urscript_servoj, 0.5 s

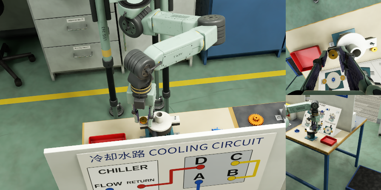R joints -47 105 74 102 71 102 141, 696 -53 120, 0 0 -100, 33 94 0, 33. Torso joints 555. Camera 1504 -140 1115, -67 8 -73, 17 98 -5
servoj([-0.8200, 1.8401, 1.2878, 1.7722, 1.2444, 1.7811, 2.4534])
rq_move(185)
set_torso([0.555])

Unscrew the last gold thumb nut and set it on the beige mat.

servoj([-0.8203, 1.8472, 1.2930, 1.7712, 1.2395, 1.7749, 2.3889])
rq_move(225)
